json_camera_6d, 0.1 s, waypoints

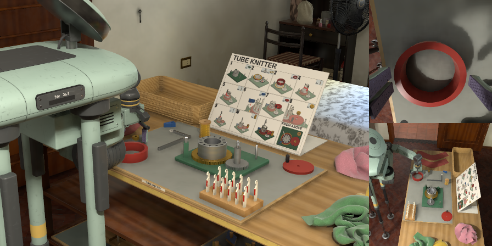R -179 81 1866, -1 94 35, 68 -24 69, 120. Base. Camera 763, 1 -94 -34
{"arm": {"position": [-0.179, 0.081, 1.866], "rotation": [-0.730, -0.245, 0.638, 0.683, -0.244, 0.688], "gripper": 0.120}, "base": [0.000, 0.000, 0.000]}

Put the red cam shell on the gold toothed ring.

{"arm": {"position": [-0.180, 0.102, 1.873], "rotation": [-0.729, -0.244, 0.640, 0.684, -0.254, 0.683], "gripper": 0.120}, "base": [0.001, 0.000, 0.000]}
